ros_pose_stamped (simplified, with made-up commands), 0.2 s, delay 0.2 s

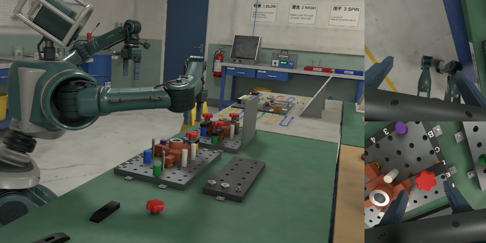R 508 -174 146, 1 0 -100, 93 36 1, 64. L 425 225 263, 0 0 -100, 0 -100 0, 110. Base. Camera -242 -1299 467, 52 82 -24, 85 -52 7
right_pose: {position: {x: 0.5075, y: -0.1741, z: 0.1462}, orientation: {x: 0.566, y: 0.824, z: 0.002, w: 0.002}}
right_gripper: {position: 0.0642}
left_pose: {position: {x: 0.4246, y: 0.2254, z: 0.2634}, orientation: {x: 1.000, y: 0.000, z: 0.000, w: 0.000}}
left_gripper: {position: 0.1100}
base: {forward: 0.0000, left: 0.0000, turn_left: 0.000}

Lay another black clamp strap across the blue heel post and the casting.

right_pose: {position: {x: 0.5076, y: -0.1741, z: 0.1492}, orientation: {x: 0.566, y: 0.824, z: 0.002, w: 0.002}}
left_pose: {position: {x: 0.4246, y: 0.2253, z: 0.2634}, orientation: {x: 1.000, y: 0.000, z: 0.000, w: 0.000}}
base: {forward: 0.0000, left: 0.0000, turn_left: -0.004}
